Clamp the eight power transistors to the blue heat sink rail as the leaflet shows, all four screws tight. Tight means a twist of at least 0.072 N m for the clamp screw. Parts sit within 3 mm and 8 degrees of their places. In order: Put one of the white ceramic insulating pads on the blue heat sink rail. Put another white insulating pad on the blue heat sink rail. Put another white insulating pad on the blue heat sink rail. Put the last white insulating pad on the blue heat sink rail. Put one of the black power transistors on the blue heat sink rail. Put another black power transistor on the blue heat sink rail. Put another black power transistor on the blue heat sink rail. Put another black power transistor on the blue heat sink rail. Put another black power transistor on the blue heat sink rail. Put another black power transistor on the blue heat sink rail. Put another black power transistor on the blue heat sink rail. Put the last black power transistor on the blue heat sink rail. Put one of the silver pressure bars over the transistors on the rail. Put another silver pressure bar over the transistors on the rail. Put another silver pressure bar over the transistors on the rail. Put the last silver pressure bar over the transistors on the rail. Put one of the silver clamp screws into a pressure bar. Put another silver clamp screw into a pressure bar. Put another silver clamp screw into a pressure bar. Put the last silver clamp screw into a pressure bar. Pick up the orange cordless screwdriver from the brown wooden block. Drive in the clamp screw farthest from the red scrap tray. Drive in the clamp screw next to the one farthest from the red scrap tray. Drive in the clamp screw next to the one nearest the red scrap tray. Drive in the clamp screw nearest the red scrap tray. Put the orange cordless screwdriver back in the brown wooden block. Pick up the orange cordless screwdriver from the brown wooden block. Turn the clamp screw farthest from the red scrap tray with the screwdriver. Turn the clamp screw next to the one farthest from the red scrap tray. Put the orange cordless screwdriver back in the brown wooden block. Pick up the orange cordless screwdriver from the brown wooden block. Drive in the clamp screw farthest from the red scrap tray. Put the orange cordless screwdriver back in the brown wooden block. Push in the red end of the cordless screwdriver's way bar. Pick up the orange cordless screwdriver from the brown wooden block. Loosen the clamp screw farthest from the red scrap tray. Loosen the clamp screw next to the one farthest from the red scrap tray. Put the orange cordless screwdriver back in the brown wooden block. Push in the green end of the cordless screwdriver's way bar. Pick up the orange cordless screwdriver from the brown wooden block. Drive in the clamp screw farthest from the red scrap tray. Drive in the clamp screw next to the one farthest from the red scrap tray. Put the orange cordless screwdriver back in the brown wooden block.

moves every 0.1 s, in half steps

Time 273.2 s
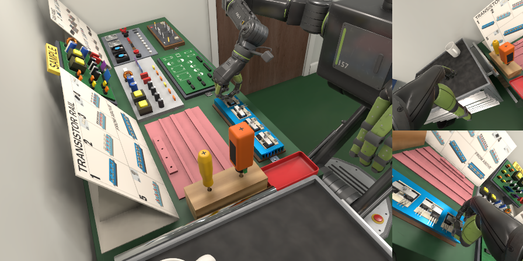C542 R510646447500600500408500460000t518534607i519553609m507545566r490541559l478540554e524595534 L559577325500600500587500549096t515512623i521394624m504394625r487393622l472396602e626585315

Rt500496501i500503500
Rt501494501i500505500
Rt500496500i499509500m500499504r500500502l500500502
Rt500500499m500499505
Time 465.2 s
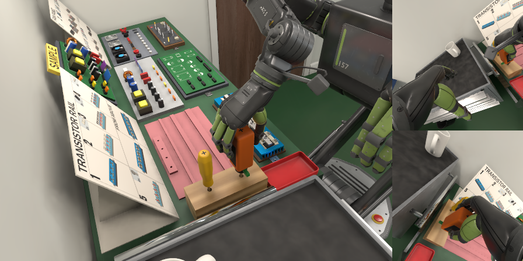C542 R512611359500600500410500457054t515514624i521583625m504583625r488585622l472587610e532560447 L559577325500600500587500549096t515512623i521394624m504394625r487393622l472396602e625585315

Rt500491500
Rt500505500i500495500m500495500r500495500l500496500
Rt500507500i500495500m500495500
Rt500506500i500495500m500495500r500495500l500497500
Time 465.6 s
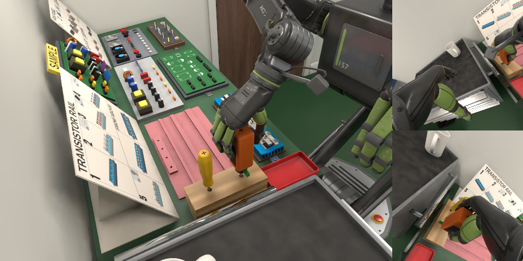C542 R512611359500600500410500457050t515515624i521580625m504580625r488581622l472583610e532560447 L559577325500600500587500549096t515512623i521394624m504394625r487393622l472396602e625585315

Rt500504500i500495500m500495500r500495500l500497500
Rt500504500i500495500m500495500r500495500l500497500
Ri500495500m500495500r500495500l500497500
Rt500503500i500495500m500495500r500495500l500497500
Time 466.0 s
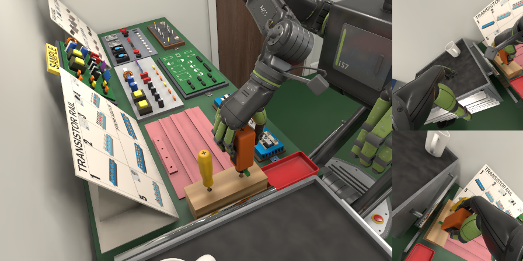C542 R512611359500600500410500457041t515518624i521574625m504574625r488574622l472579610e532560447 L559577325500600500587500549096t515512623i521394624m504394625r487393622l472396602e625585315

Rt500504500i500495500m500495500r500495500l500497500
Rt500501500i500499500m500499500r500494500l500494500
Rt501517497i500492498m500497499l500492500
Rt503532490i499484495m500492497
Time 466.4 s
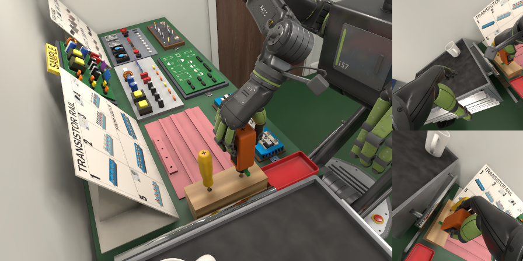C542 R512611359500600500410500457037t515520624i521572625m504572625r488570622l472572610e532560447 L559577325500600500587500549096t515512623i521394624m504394625r487393622l472396602e625585315

Rt504542484i499479493m500489496r500494498
Rt504540485r500493498
R501490502t503540485i500476493m501487496l500498500
R501462502
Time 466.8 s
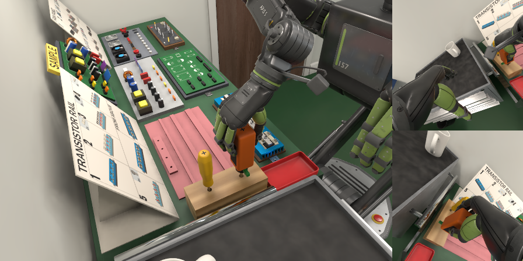C542 R512611359501600500410501457036t516521624i521572625m504572625r487569622l472569610e532560447 L559577325500600500587500549096t515512623i521394624m504394625r487393622l472396602e625585315

R501430504t503540484e504494499
R502406509e502496499
R499402523e496500505
R500432556e476500539
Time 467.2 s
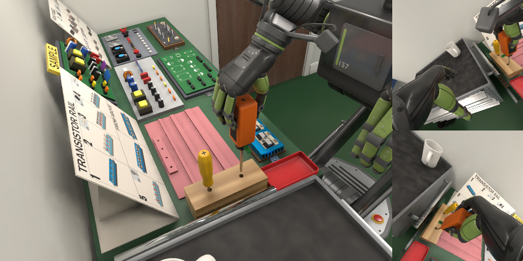C542 R512591364500600500410500457036t516521624i522572625m504572625r487568622l472568610e530558451 L560577324500600500587500549096t515512623i521394624m504394625r487393622l472396602e625585315

R499466587500494500500e460494578
R501482594500480500500e456496597
R502488590500468500500e459504600
R499494585500462500500e462514599
